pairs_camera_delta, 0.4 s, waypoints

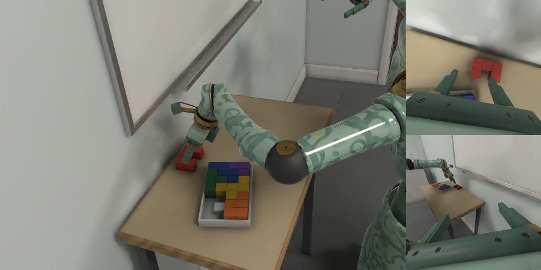R 461 -451 1502, -83 54 -11, -50 -67 55, 110. L -32 45 1238, -31 67 68, 36 -58 73, 71. Base. Camera 1600, -11 -80 -59

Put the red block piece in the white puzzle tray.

R: position x=+0 y=+0 z=+0 | L: position x=-6 y=+0 z=+13 rotation rx=+0.9 ry=-0.8 rz=-0.2 | base forward=+0 left=+0 turn_left=+0.0
